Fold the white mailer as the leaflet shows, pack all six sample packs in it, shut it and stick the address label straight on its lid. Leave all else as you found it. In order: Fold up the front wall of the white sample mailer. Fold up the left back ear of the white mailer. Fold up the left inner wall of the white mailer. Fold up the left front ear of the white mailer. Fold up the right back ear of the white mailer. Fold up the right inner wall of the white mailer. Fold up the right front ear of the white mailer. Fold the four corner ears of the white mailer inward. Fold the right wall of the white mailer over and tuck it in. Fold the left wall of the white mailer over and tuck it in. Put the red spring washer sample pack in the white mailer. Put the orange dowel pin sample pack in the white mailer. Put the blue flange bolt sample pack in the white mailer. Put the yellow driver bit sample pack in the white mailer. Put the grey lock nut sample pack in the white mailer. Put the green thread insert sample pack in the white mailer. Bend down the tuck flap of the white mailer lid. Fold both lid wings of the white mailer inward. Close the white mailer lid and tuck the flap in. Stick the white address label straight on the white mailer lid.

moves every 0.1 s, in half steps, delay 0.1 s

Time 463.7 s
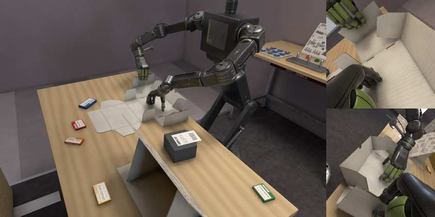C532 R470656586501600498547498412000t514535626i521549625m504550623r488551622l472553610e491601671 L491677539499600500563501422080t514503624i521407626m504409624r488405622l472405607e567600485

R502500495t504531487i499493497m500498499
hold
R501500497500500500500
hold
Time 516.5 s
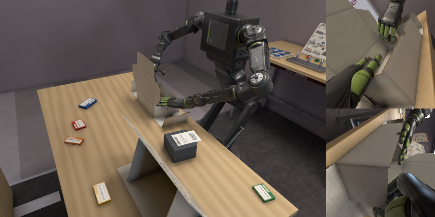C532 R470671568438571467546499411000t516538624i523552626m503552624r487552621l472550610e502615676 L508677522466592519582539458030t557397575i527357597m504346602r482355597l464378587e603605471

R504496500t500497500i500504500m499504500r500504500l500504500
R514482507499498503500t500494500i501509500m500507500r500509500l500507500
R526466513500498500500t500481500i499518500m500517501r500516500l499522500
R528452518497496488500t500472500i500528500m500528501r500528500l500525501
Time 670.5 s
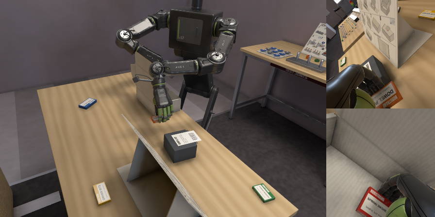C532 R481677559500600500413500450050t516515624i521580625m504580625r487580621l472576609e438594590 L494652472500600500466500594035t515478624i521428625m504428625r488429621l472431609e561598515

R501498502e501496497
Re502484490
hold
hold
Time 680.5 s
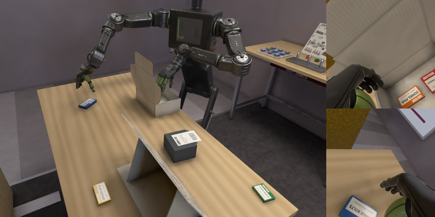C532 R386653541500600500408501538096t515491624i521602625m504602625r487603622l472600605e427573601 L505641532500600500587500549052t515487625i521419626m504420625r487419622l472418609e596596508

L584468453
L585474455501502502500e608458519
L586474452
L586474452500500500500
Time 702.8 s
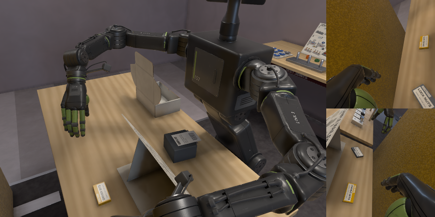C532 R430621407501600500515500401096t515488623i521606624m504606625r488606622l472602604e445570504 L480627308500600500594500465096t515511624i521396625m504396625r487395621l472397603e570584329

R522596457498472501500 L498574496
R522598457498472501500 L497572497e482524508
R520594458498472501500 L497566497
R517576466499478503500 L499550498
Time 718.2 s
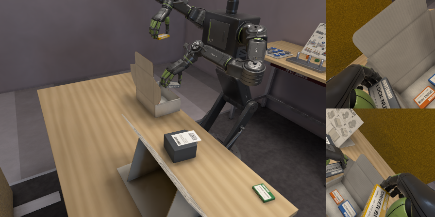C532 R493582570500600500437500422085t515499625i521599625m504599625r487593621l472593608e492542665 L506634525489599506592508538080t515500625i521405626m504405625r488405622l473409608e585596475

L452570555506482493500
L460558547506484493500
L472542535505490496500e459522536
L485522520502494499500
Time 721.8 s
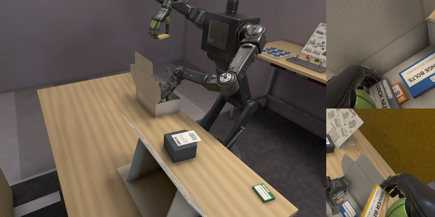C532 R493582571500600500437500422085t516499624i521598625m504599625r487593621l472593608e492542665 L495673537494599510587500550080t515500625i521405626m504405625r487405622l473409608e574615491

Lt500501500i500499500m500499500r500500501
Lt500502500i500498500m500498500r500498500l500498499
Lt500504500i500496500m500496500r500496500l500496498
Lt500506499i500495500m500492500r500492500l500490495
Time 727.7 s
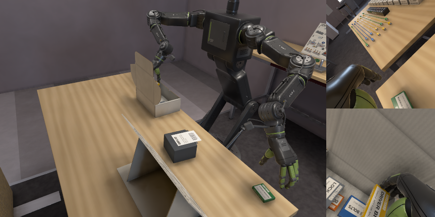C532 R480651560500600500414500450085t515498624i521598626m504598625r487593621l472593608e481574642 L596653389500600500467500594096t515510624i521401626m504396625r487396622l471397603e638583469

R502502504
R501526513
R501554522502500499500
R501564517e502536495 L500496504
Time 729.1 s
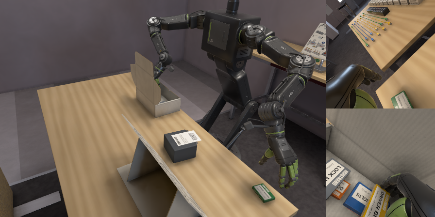C532 R480669562500600501414500449085t515498624i521598626m504598625r487593621l472594608e482584641 L596653389500600500466500594096t515510624i521401626m504396625r487396622l471397603e638583469

R501510502
R501510502
R502496504
hold
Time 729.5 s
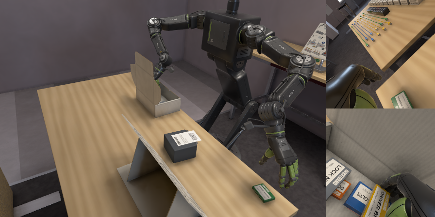C532 R480670562499600500414500449085t515498624i521598626m504598625r487593621l472594608e482585641 L596653390500600500466500594096t515510624i521401626m504396625r487396622l471397603e638583469

R499498503
hold
hold
hold
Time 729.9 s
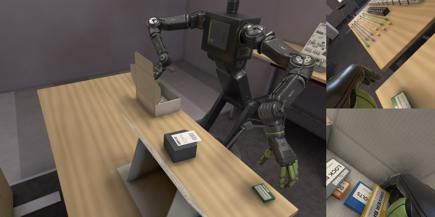C532 R480670562500600501414500449085t515498624i521598626m504598625r487593621l472594608e482585641 L596653389500600500467500594096t515510624i521401626m504396625r487396622l471397603e638583469

Rt500511501i500493501m500496500
Rt500499500i500499500m500499500
Rt500498500i500502500m500502500r500502500l500502499
Rt500496500i500504500m500504500r500505500l500504498
Rt500494499m500507500r500509500l500506497
Ri500503499m500504500r500508500l500509495
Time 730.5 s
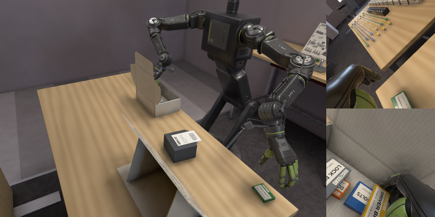C532 R480670562500600501414500449093t515494624i522602625m504601625r487596621l472596606e482585641 L596653389500600500466500594096t515510624i521401626m504396625r487396622l471397603e638583469

Rt500497500r500506500l500509496
Rm500499500
Rl500501500
Rl500498501
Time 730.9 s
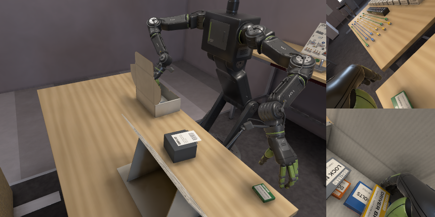C532 R480670562500600501414500449096t515490624i522604625m504604625r487604621l472605602e482585641 L596653389500600500466500594096t515510624i521401626m504396625r487396622l471397603e638583469

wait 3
Rl500499501
hold
Rl499500500
hold
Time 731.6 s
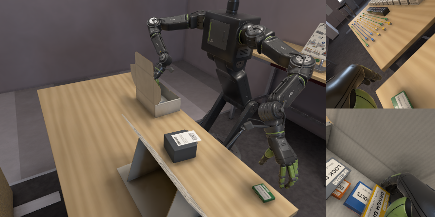C532 R480670562500600501414500449096t515490624i522604625m504604625r487604621l472603603e482585641 L596653389500600500466500594096t515510624i521401626m504396625r487396622l471397603e638583469

hold
hold
Rl500502499
hold
hold
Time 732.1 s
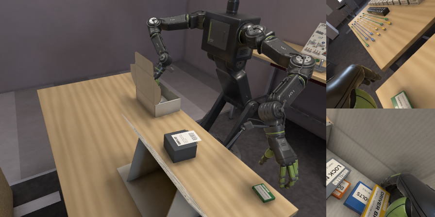C532 R480670562500600501414500449096t515490624i522604625m504604625r487604621l472602604e482585641 L596653389500600500466500594096t515510624i521401626m504396625r487396622l471397603e638583469

hold
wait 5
R502458504t500505501i499496501m500499500r500496500l500497502 L497536503t500493501i500500499m500505500r500504500l501503502
R502418504t500511503i499492502m500497501 L495576502i500500499
R500400509t500505501i500496501m500498500e496438524 L492592501498498501500i500499499m500505500r500504500
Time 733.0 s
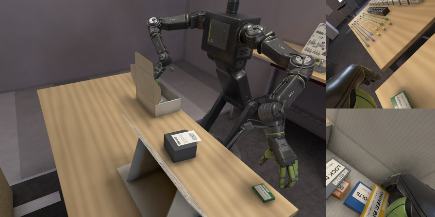C532 R480667562500600501414500449096t515491624i521603625m504604625r487603621l472602604e482583642 L596656389500600500466500594094t515508624i521402627m504397625r487397622l472398603e637585469

R499406518500496500500t500510501i500494501m500496500e500436529 L496584502t500497500m500505500r500504500l500502501
R500420539500486500500t500515501i500492501m500495500 L497564503i500496498
R500436557498476501500t500499500i500500499m500499500 L499540503t500501500i500493498m501500500r500503500l500503502
R499456555498476501500t500490498i500506499 L500518504t500495501i500495499m500501500
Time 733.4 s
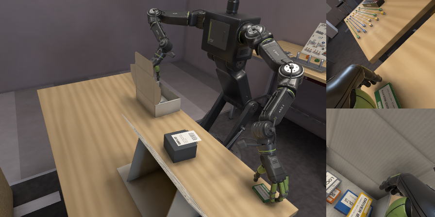C532 R480646568500600500417500444073t515507626i521592627m504598625r487600621l472600605e483569656 L594676389500600500466500594082t515501625i521405627m504404625r487403622l472401605e628594469

R499472542499482498500i500507499 L502502504500500500500t500500499m500501500
R499486522 Li500498499
R501494506500498500500 L500498500t500502499
Rt500499500 Li500502499
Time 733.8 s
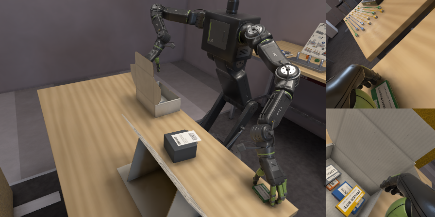C532 R480640575500600499424500435090t515495624i521599626m504600625r487600621l472600605e485567664 L595678390500600500466500594083t515501624i521401626m504405625r487404622l473405607e627595469

Li500503499
R499498507500498500500t500507500i500495500m500494500r500493500l500497501 Lt500494500i500509499m500506500r500506500l500504501
R494498516498486501500t500513500i500488500m500488500r500487500l500492504 Lt500487500i500512500m500512500r500511500l500512502
R489498525496472502500t500512500i500489500m500488500r500487500 Lt500487500i500513500m500512500r500511500l500512502
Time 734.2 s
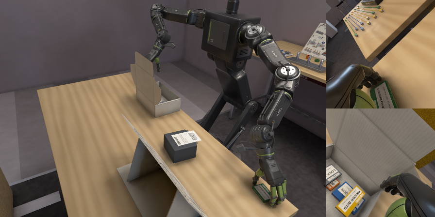C532 R479640575500600500425500434083t515498624i521596626m504596625r487596621l472597606e486567666 L594678389500600500466500594075t515498624i521408625m504408625r487408622l473409608e628595469

R486496528496466502500t500501500i500499500m500499500r500495500l500494503 Lt500493500i500506500m500507500l500504500
R486496528496466502500t500507500i500498500m500498500r500496500l500494501e521492545 Lt500491500i500502500m500500499r500500499
R486496526495466502500t500504500i500496500m500496500r500498500l500495501e521490541 Lt500482499i500505500m500500499r500501500
R486496526495466502500t500504500i500497500m500495500l500498500e520496535 Lt500477498i500508500m500502499
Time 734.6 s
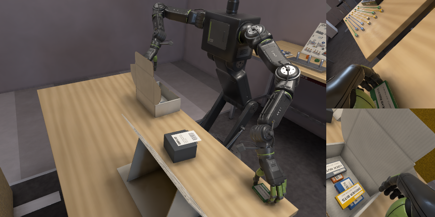C532 R476640581499600497444497417066t515508625i521589626m504589625r487586621l473587610e491566677 L594678390500600500466500594067t516494624i521413625m504413625r487413622l473415609e628595469

R486496526497466503500i500501500m500499500e518502536 Lt500479499i500510500m500505500
R485496529497466503500t500509500i500497500m500499500e518510529 Lt500478498i500514499m501509499l500502500
R485496529495464502500t500499500i500498500e517510527
R485498529496464502500t500505500i500497500m500497500e513510525
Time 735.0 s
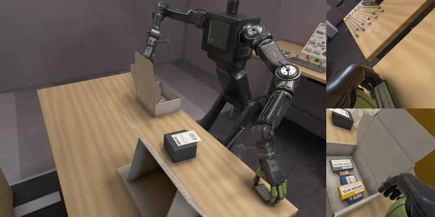C532 R473640586499600494467494406057t515513625i521585626m504585625r487585621l474584611e495568684 L594678389500600500466500594065t516492624i521413625m504412625r487412622l473416609e628595469

R484496527497466503500t500496500i500500499m500499500e510506517 Li500513500m500508500
R486498526497468503500t500497500
R492498517496478502500m500501500
R499496507498492501500
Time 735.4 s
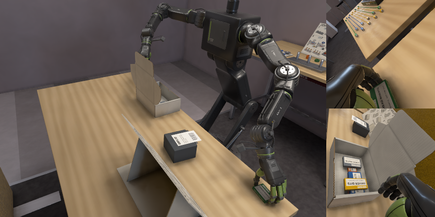C532 R470639591499600491491491401059t515511625i521584625m504584625r487585621l474584611e497569687 L594678389500600500466500594065t516492624i521413625m504412626r487412622l473417609e627595469

Ri500500501
hold
L500490504
L496452511
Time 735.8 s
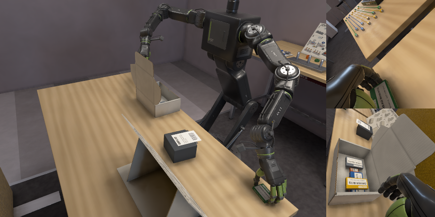C532 R470639591499600491492491401060t515510625i521585626m504584625r487585621l474584611e497569687 L594678390500600500466500594065t516492624i521413625m504412626r487412622l473417609e628595469

L492416521500504500500
L483414550500512500500
L469436578500520500500
L462450590500524500500
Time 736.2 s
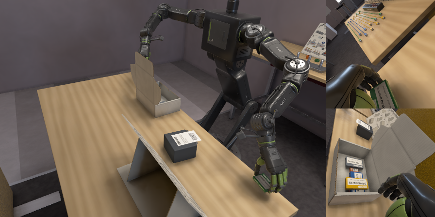C532 R470639591499600491492491401060t515510625i521584626m504584625r487585621l474584611e497569687 L591663397500600500471500596065t516492624i521413625m504412626r487412622l473417609e640584470

L459454593502524499500
L459454593502524499500t499478498r501503500
L459454593503524501500
L458458596503524501500
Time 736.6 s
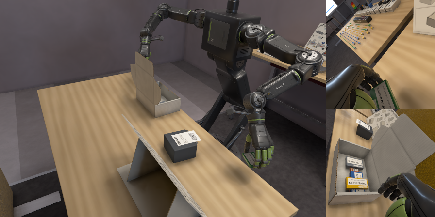C532 R470639591500600491492491401060t515510625i521584626m504584625r487585621l474584611e497569687 L583654416500600499489501599065t516492624i521413625m504412626r488412622l473417609e648578472

L456460597502524499500
L453466594500524500500
L450474593500524500500
L444482594502524499500
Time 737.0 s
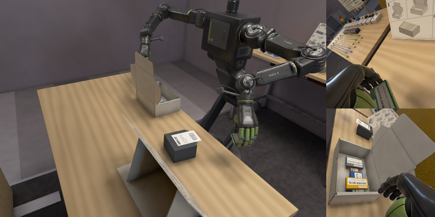C532 R470639591499600491492491401060t515510625i521584626m504584625r487585621l474584611e497569687 L575647434500600499504501600065t515493624i521413625m504412626r488412622l473417609e649576473

L441488593502526499500
L440496591502524499500
L438498590502524499500
L438498590501524502500e442526485
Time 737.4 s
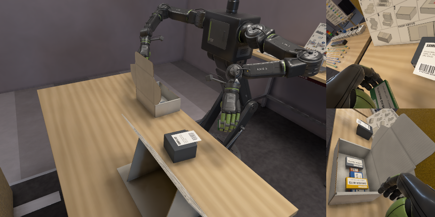C532 R470639591499600491492491401060t515510625i521584626m504584625r487585621l474584611e497569687 L560644456500600500524500597065t515493624i521413625m504412626r488412622l473417609e641583470

L440498589501524502500e439528486
L440498589500524500500e431536489
L440500589502524499500e424538493
L439500587500524500500e418538498
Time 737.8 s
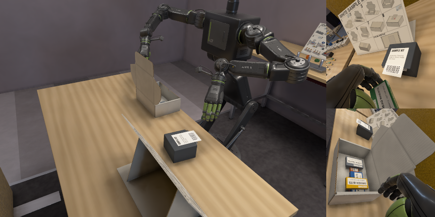C532 R470639591499600491492491401060t515510625i521584626m504584625r487585621l474584611e497570687 L547644475500600500542501591065t515493624i521413625m504412626r488412622l473417609e627589468

L439500587500522500500e413536502
L438498590500522500500
L440498589502524499500
L440500589502524499500
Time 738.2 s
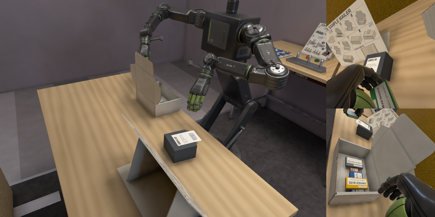C532 R470639591499600491492491401060t515510625i521584626m504584625r487585621l474584611e497570687 L533644495500600500556500583065t515493624i521413625m504412626r488412622l473417609e607597469

L436502586501524502500e408524524
L434504583501524502500e410518530
L433506579500524500500e413518535
L428510579500524500500e415516541
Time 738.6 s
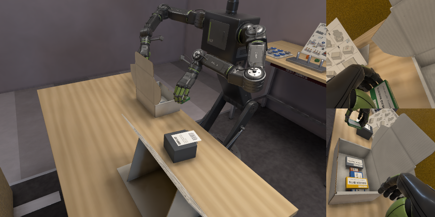C532 R470639592499600491492491401060t515510625i521584626m504584625r487585621l474584611e497570687 L519645513500600500570500571065t515493624i521413625m504412626r488412622l473417609e588602476

L427514575501524502500e421514545
L426514573501524502500e427510547
L429516570501522502500e433510550
L441512558501518502500t501478498e447506544
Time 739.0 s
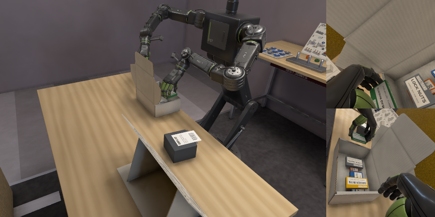C532 R470639592500600491492491401060t515510625i521584626m504584625r487585621l474584611e497570687 L503649530501600500582500557065t515493624i521413625m504412626r488412622l473417609e572604486

L457508541501514502500
L479504521
L495500504501502502500
L504498498
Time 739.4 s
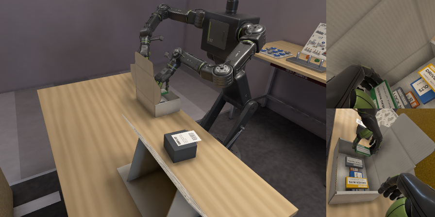C532 R470639592500600491492491401060t515510625i521584626m504584625r487585621l474584611e497570687 L495650538500600500586500551065t516493624i521413625m504413626r488412622l473417609e567605491

hold
hold
hold
L504498498
L505498498
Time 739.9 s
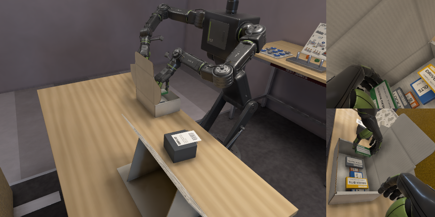C532 R470639592500600491492491401060t515510625i521584626m504584625r487585621l474584611e497570687 L495650538500600500586500550065t516493624i521413625m504413626r488412622l473417609e567605490

hold
L504498498
hold
hold
L504544500
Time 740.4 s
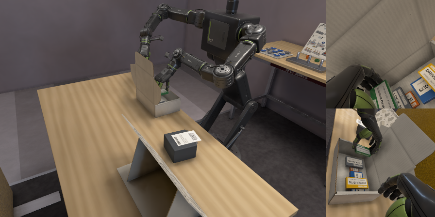C532 R470639592500600491492491401060t515510625i521584626m504584625r487585621l474584611e497570687 L495651537500600500586500550065t516493624i521413625m504413626r488412622l473417609e567605490

L506584499
L506584499e511534510
L504558498
L502528499
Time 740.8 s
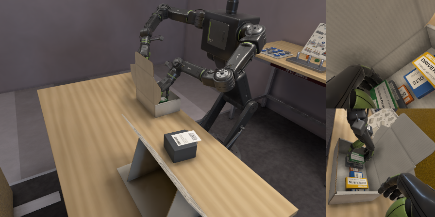C532 R470639592500600491492491401060t515510625i521584626m504584625r487585621l474584611e497570687 L495665537500600500586500550065t516493624i521413625m504413626r488412622l473417609e570611492

L503508501
hold
hold
hold
L502502499
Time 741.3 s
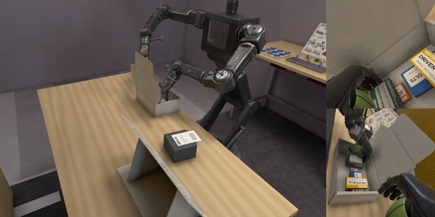C532 R470639592500600491492491401060t515510625i521584626m504584625r487585621l474584611e497570687 L495668538500600500586500550065t516493624i521413625m504413626r488412622l473417609e570613492

L502506499
L504510498
L504510498
L502510499
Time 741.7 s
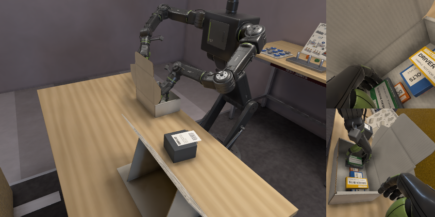C532 R470639592500600491492491401060t515510625i521584626m504584625r487585621l474584611e497570687 L495670537500600500586500550065t516493624i521413625m504413626r488412622l473417609e570613493

L502498499
hold
L502498499
hold
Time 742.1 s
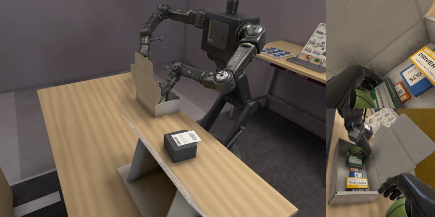C532 R470639592500600491492491401060t515510625i521584626m504584625r487585621l474584611e497570687 L495670537500600500586500550065t516493624i521413625m504413626r488412622l473417609e570613493

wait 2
Lt500483499i499509500m501505499r500502500
Lt500494500i500503500m500502500r500501500
Lt500501500i500499500m500499500r500499500l500499500
Lt500503500i500497500m500497500r500497500l500497500
Lt500505500i500495500m500495500r500494500
Lt500508500i500492500m500492500r500493500l500491498
